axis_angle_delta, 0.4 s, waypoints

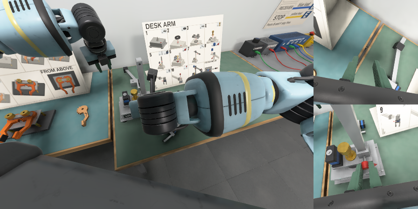R 461 104 83, 62 33 -71, 46 -89 -1, 15. L 608 343 114, 29 30 -91, 72 -69 0, 34. Base. Head 11 52. Camera 219 14 398, 61 12 -79, 19 -98 0

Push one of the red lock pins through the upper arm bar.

right position: 1.0 0.5 0.0; rotation: 0.05 -0.94 0.35 0.1; gripper: 0.0
head: -0.1 0.0
